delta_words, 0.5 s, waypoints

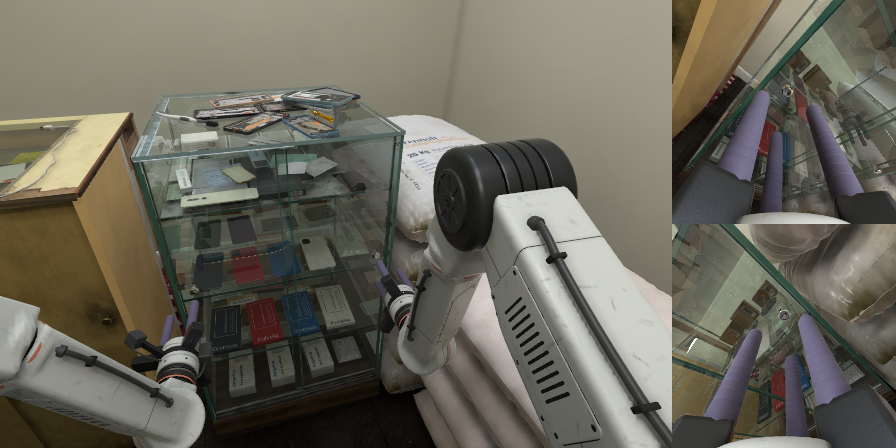R 122 564 689, -18 11 98, 98 -1 18, 52. L -310 567 549, -24 10 97, 51 -84 21, 52. Camera 1192, 0 52 85, 100 0 0

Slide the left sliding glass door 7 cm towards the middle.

R left 3 down 10 away 14 tipaway 6 tipleft 1 close 3 L right 1 down 6 away 14 tipaway 6 ccw 3 tipright 1 close 3
